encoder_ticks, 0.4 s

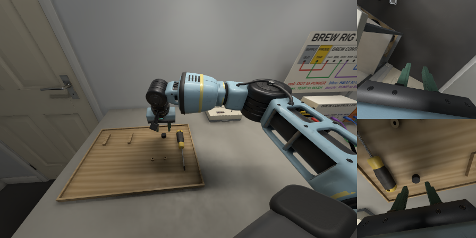R joints 127 27 -96 84 82 -84 79, 623 -151 62, 24 -9 -97, 36 93 1, 44. L joints 134 69 -96 78 93 -98 9, 518 537 105, -1 1 -100, 0 100 1, 30. Torso joints 358. Base. Head -25 36. Camera 210 -37 425, 73 -34 -59, -42 -91 0
3494,2353,957,3008,2976,1088,2948,44,3573,2837,959,2941,3103,930,2151,30,358,0,0,2048,1763,2458

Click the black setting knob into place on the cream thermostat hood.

3461,2352,948,3008,2948,1113,2956,36,3574,2838,959,2941,3103,930,2151,30,358,0,0,2048,1764,2458
